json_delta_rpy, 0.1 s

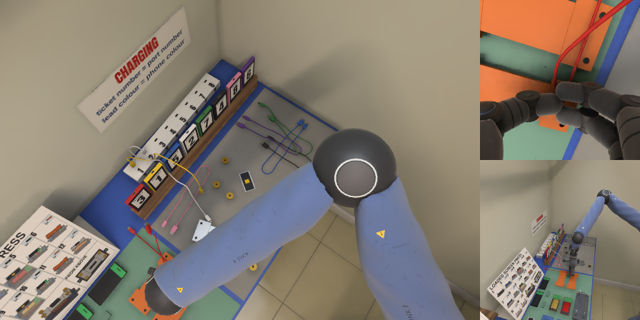R 580 -633 850, 0 0 -100, -55 -84 0, 0, tips 0 -9 159, 15 5 160, -15 6 161. Base. Camera 427 -610 1880, -8 -35 -94, -98 19 1

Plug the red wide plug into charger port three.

{"arm": {"position": {"x": -7.9, "y": 3.6, "z": -2.6}}}
